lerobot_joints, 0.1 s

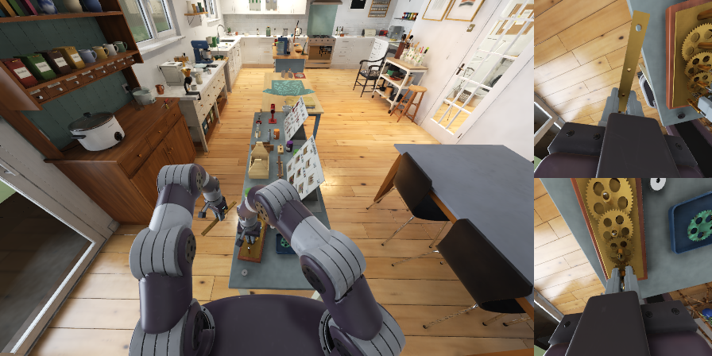R joints -37 47 26 78 0 30 46, 416 75 94, -1 0 -100, -16 -99 0, 11. L joints 5 46 22 77 0 35 -39, 518 233 123, 0 0 -100, -55 -83 0, 18. Torso joints 809. Base. Camera 26 2 868, 72 0 -70, 0 -100 0
{"right_j1.pos": -36.6, "right_j2.pos": 46.6, "right_j3.pos": 25.7, "right_j4.pos": 77.9, "right_j5.pos": 0.1, "right_j6.pos": 30.0, "right_j7.pos": 45.9, "right_grip.pos": 12, "left_j1.pos": 5.3, "left_j2.pos": 45.7, "left_j3.pos": 22.4, "left_j4.pos": 76.8, "left_j5.pos": -0.2, "left_j6.pos": 35.2, "left_j7.pos": -38.6, "left_grip.pos": 19, "t1.pos": 808.6, "forward.pos": 0.0, "left.pos": 0.0, "turn_left.pos": 0.0}

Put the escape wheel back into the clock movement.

{"right_j1.pos": -36.6, "right_j2.pos": 47.2, "right_j3.pos": 25.8, "right_j4.pos": 77.5, "right_j5.pos": 0.1, "right_j6.pos": 29.6, "right_j7.pos": 45.9, "right_grip.pos": 7, "left_j1.pos": 5.3, "left_j2.pos": 45.6, "left_j3.pos": 22.4, "left_j4.pos": 76.9, "left_j5.pos": -0.2, "left_j6.pos": 35.2, "left_j7.pos": -38.6, "left_grip.pos": 7, "t1.pos": 808.7, "forward.pos": 0.1, "left.pos": -0.1, "turn_left.pos": 0.0}
